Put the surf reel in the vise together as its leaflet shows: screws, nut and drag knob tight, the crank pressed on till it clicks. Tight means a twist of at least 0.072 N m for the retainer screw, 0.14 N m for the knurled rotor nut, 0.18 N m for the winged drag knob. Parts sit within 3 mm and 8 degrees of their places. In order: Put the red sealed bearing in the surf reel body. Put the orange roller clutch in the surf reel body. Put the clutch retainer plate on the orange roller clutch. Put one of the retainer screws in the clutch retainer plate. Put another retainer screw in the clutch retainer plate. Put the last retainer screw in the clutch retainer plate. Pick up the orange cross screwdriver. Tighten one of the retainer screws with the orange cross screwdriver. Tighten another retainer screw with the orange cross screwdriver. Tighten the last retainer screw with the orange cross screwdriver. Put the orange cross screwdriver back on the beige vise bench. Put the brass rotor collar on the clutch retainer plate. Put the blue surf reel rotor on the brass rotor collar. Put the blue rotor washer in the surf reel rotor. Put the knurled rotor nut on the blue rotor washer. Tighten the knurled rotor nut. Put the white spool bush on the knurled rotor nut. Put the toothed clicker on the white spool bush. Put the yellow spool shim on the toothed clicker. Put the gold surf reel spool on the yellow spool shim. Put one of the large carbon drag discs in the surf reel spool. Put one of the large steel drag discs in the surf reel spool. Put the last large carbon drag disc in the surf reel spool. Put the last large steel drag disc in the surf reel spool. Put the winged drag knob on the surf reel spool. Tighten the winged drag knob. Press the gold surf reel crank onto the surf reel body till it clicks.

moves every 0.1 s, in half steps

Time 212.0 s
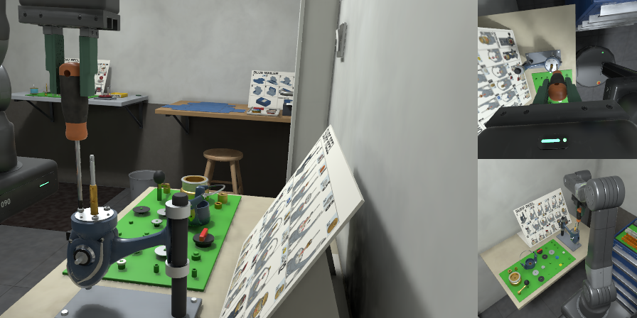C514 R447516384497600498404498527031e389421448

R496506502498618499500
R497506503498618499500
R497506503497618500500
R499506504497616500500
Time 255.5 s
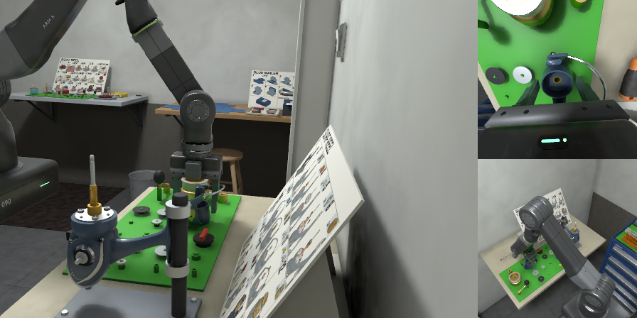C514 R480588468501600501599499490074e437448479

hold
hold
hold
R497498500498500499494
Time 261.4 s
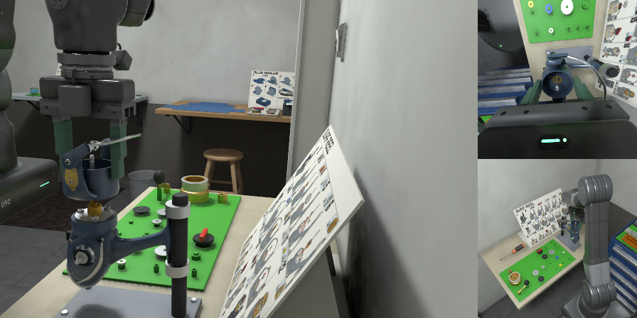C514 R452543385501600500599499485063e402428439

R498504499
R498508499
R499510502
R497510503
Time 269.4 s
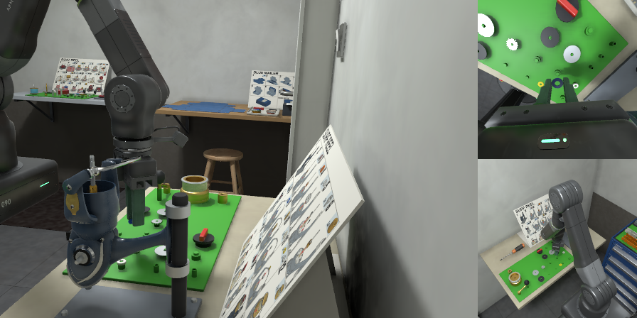C514 R456576428501600500552500415023e423437453

R496384502
R496380499499500502500
R497382492499502502500
R496394468500516500500
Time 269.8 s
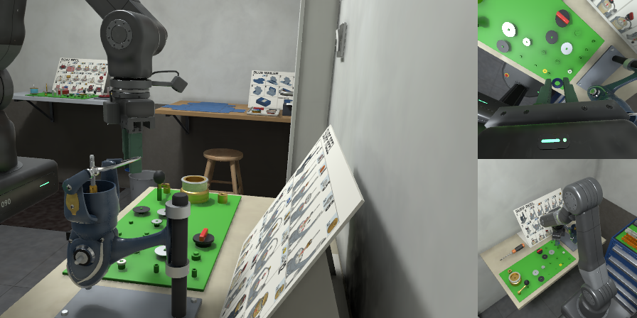C514 R455551427501600499551499414023e403424458

R494408439500530500500
R492420417500540500500
R494430403500546500500
R493440397500550500500
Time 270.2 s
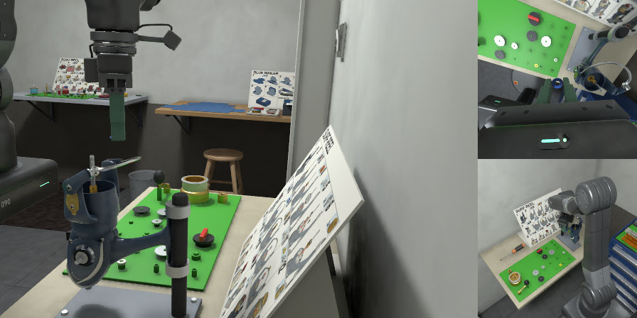C514 R454534408501600500522500402023e393421454

R493454397499550502500
R494472403499544502500
R495490414499538502500
R495512441500526500500
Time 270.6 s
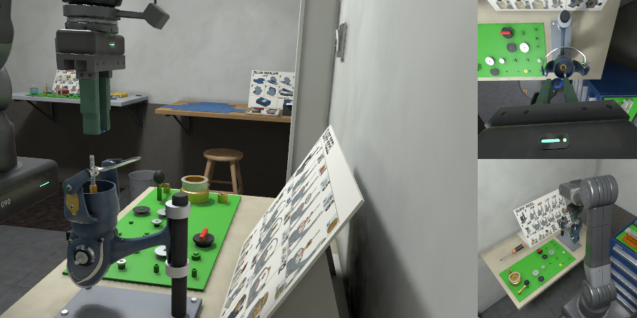C514 R453529388500600500490500400023e395424446

R497528466498516499500
R498528487
R498518499
R497508503
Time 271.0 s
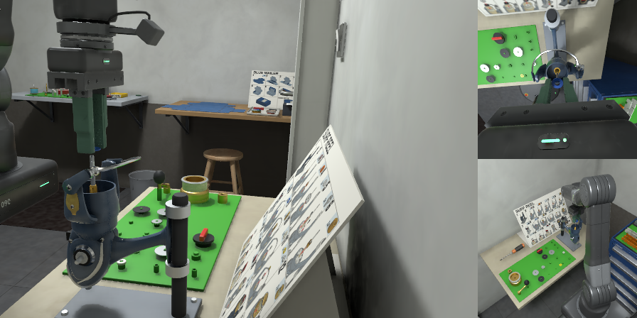C514 R452534385500600499485499401023e398426442

hold
R497500503
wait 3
R499498502
hold
hold
R502516501
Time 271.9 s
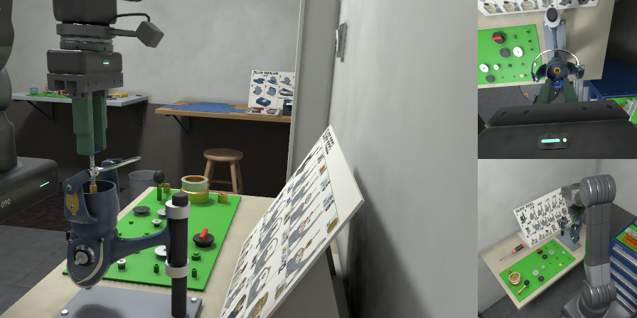C514 R452535385501600499486499401023e399426442

R502534501
R502542501
R500540503
R499528502
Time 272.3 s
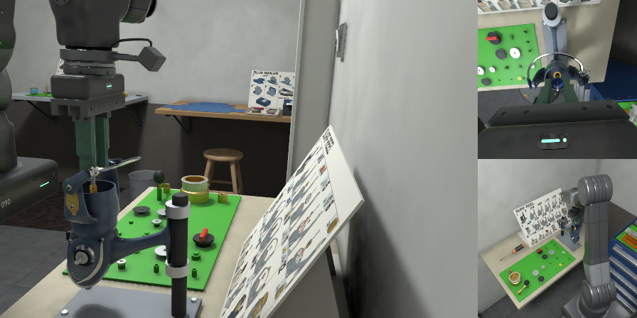C514 R453543385500600499486499401023e403428439

R497518500
R496508502
R497504503
hold
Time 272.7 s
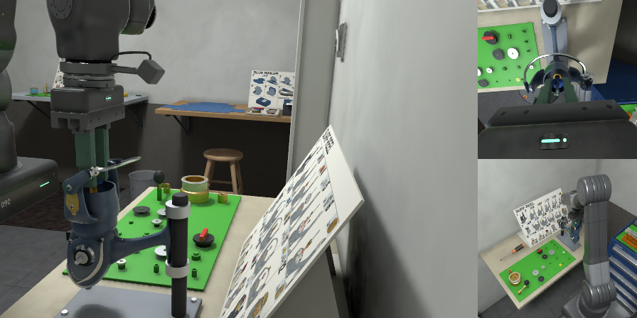C514 R453546385501600499486499401023e404429438

hold
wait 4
R497500500
R497504500
R496508502
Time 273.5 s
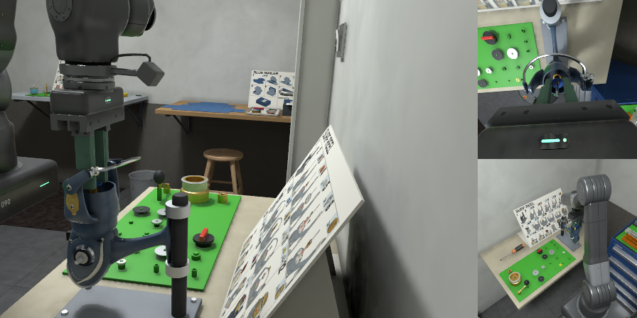C514 R452547385501600499486499401023e404429438

R496508502
R496508502
R496510502
R496510502
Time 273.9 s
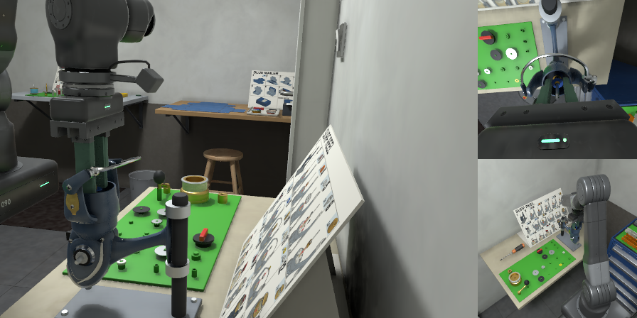C514 R452549385501600499486499401023e405430438

R496510502
R496510502
R496510502
R496510502
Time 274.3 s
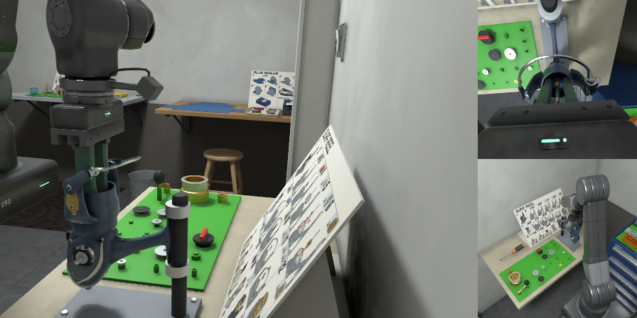C514 R452551385501600499486500401023e406431437

R497508500
R499506502
hold
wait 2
R497498500500500500515
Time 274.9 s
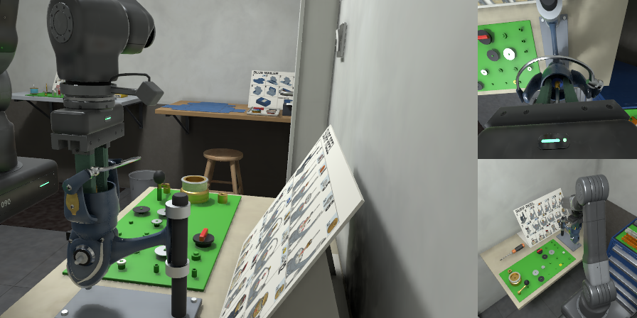C514 R452553385501600499486500401023e407431436

R497498500500500500505
hold
hold
hold
hold
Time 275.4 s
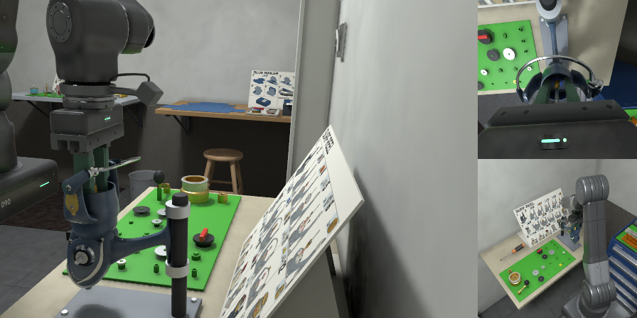C514 R452553385500600499486500401028e407431436

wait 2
R497498503
R497500503
R497500503
hold
R499484502
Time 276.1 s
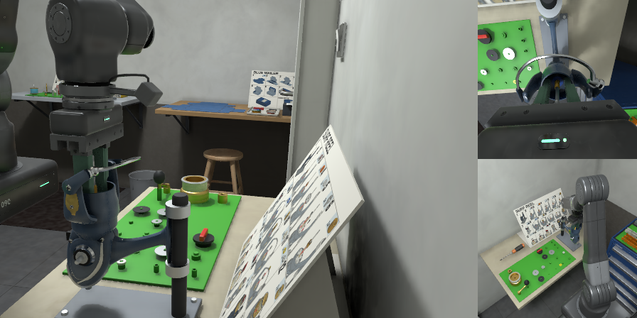C514 R452553385500600499486500401028e407431436

R500460500
R499432502
R496406502
R496390507
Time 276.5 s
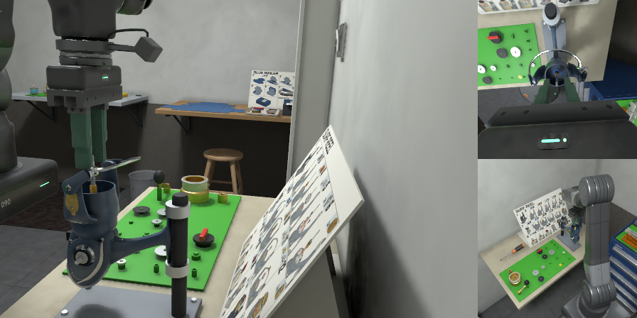C514 R452536385501600499486499401028e400427441

R500384516
R512412539502496501500
R526464575502486501500
R535512601500480500504
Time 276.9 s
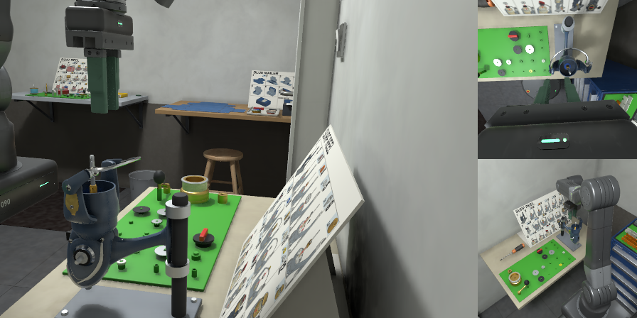C514 R456522396500600500492500400028e393422449

R533538609500480500500
R531548608500482500500
R536552609500482500500
R540554608500482500506
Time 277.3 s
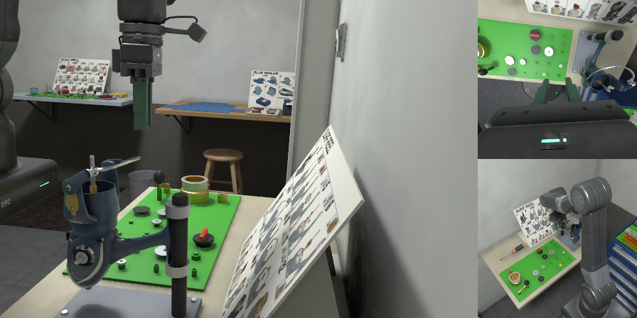C514 R464533420500600499506499400038e396422457

R539554602501482498500
R538554598501482498500
R538552601501482498500
R540552605503482500500
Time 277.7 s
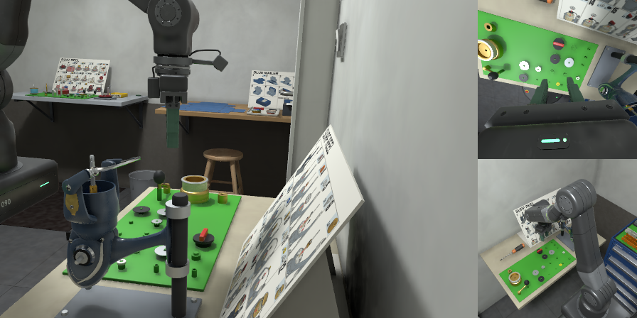C514 R472545442500600499520499402038e405425463

R540554605503482500500
R542558602500482500500
R543558600500482500500
R541556600501482498500
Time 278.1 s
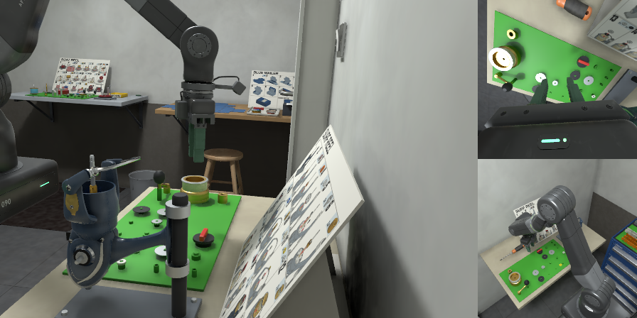C514 R482557464499600499533499406038e417431473

R534554605501482498500
R535554606501482498500
R540554605501482498500
R538550598501484498500
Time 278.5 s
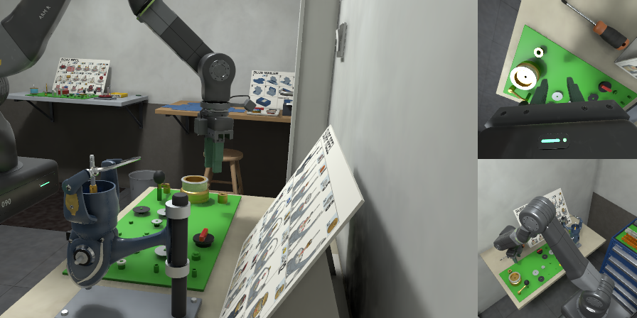C514 R490569487500600499546499411038e427440486

R533542588501486498500
R523540569501488498500
R512546544503492500500
R504540520
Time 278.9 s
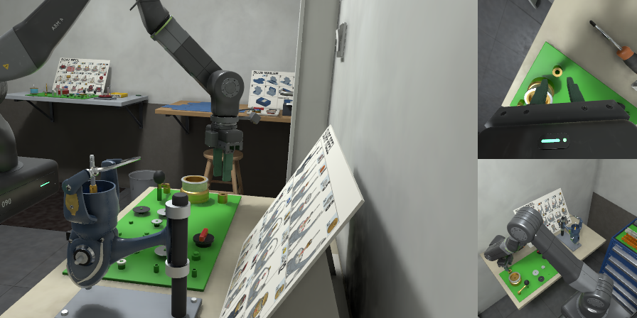C514 R494579500500600500552500415038e434449495

R500526506
R499512502
R498508499
R497504497
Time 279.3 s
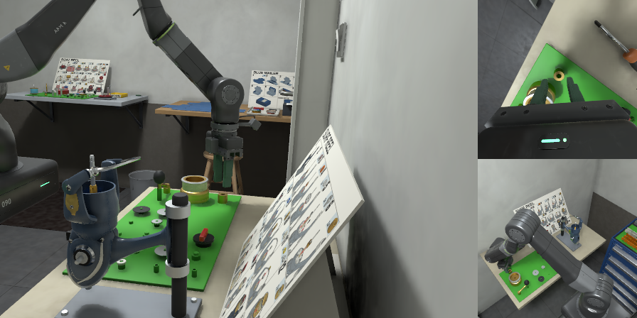C514 R494582501500600500552500415038e436452497

hold
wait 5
R498498496
hold
hold
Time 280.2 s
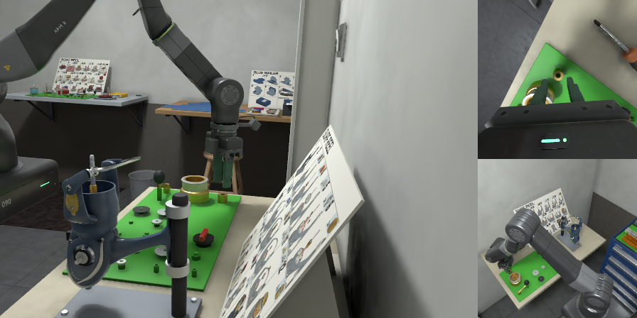C514 R494582500500600500552500415038e436452496

hold
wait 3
R500510497
R501522496
R501526496
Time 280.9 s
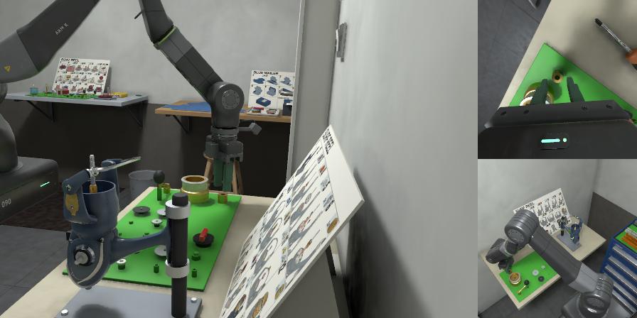C514 R495586500500600500552500415038e438453497

R498524499498498499500
R497522500
R499516502
R500508500
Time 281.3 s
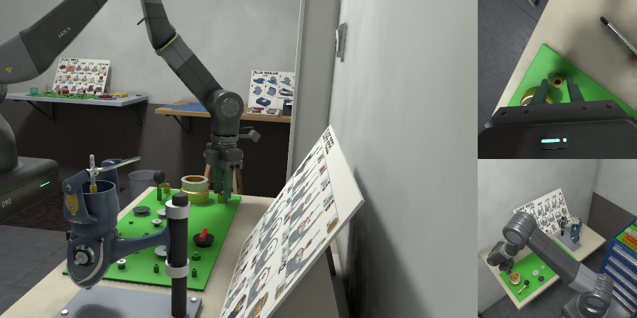C514 R495590500500600499553499415038e440456498

R498504499
hold
hold
R498498499500500500482
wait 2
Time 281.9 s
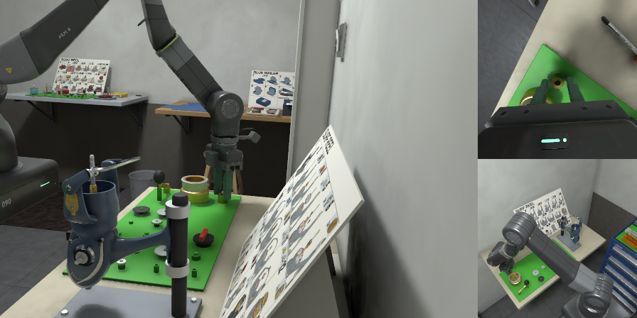C514 R495591500500600499553499415038e440457498

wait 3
R498498499500500500494
hold
hold
R497480497
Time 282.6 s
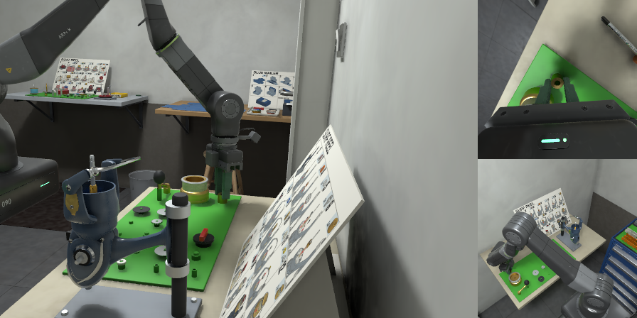C514 R495590500500600499553499415025e440457498

R497462492
R488450468501490498500
R478444442500476500500
R467444419500466500500
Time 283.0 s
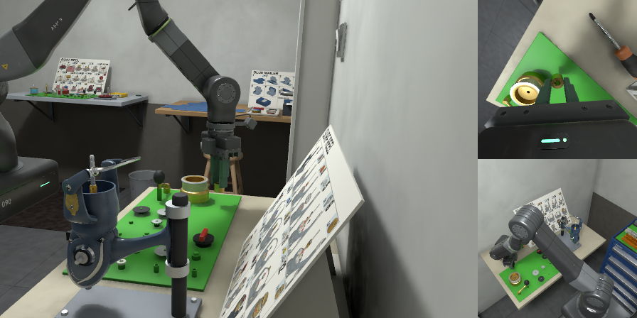C514 R492579492501600500562499422025e435449493

R459448407500462500500
R458446401500460500500
R462444402499460502500
R464444401499460502500
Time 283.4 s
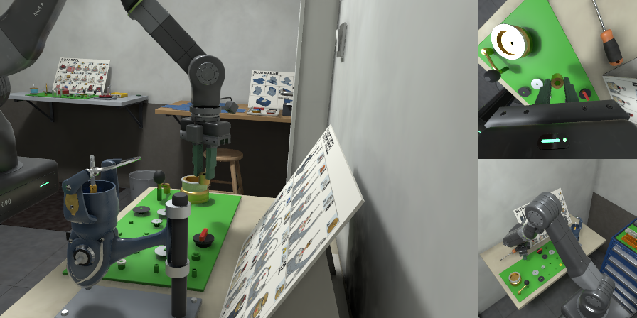C514 R483568471501600500583500444025e426438480

R462444399499460502500
R461442398500460500500
R462440399500460500500
R462442399499458502500
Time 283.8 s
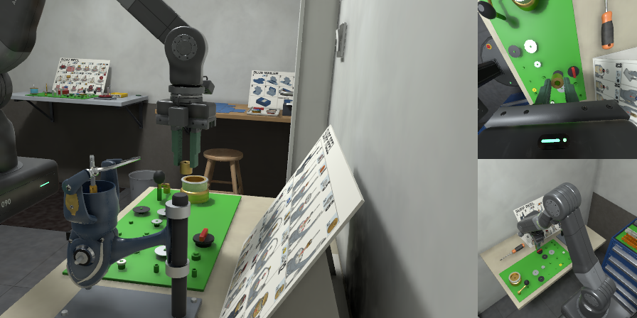C514 R475555449501600501596500472025e415430468

R462444399497458500500
R461442398498460499500
R459440397500460500500
R461444401499460502500
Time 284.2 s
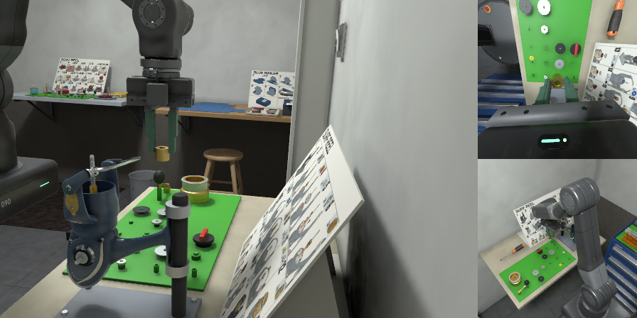C514 R468544429501600501600499498025e405425459

R462448402499460502500
R462446399497458500500
R460444395497458500500
R459446397500460500500
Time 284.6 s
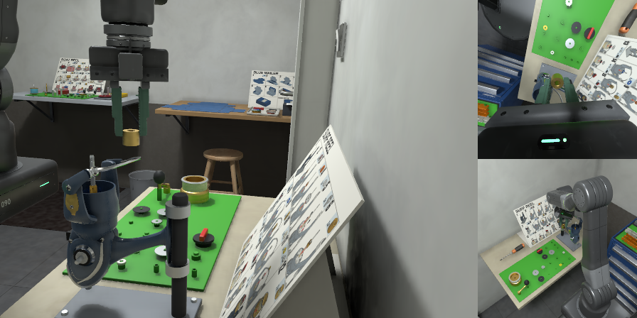C514 R458531404501600501595499533025e397423452

R460448402500460500500
R462456412499462502500
R467472427499464502500
R481504452500478500500
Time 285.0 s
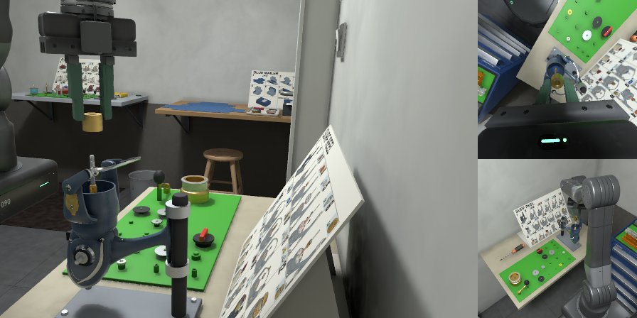C514 R451524386500600501582499557025e394423446

R491530477498492499500
R498532493
R500520500
R500508503
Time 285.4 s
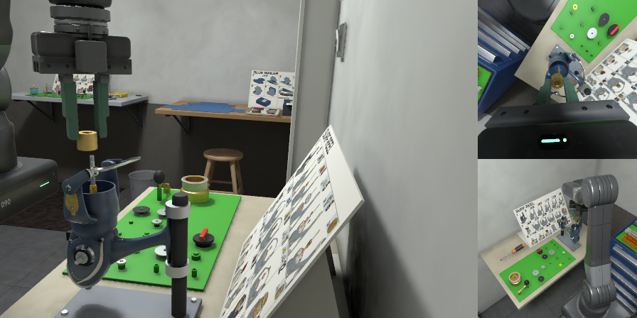C514 R451530384500600501581499558025e396425443

R500504503
hold
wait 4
R499498504
hold
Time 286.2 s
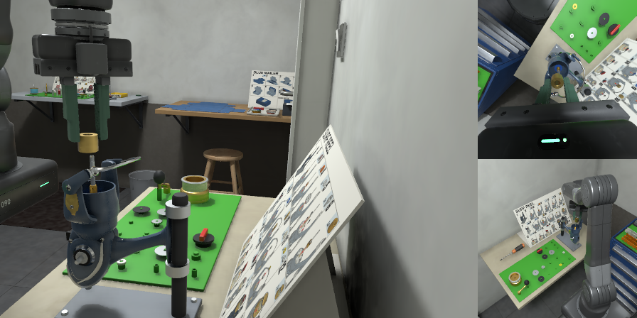C514 R451531385501600500582499558025e396425443

hold
hold
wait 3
R500516503
R503534503
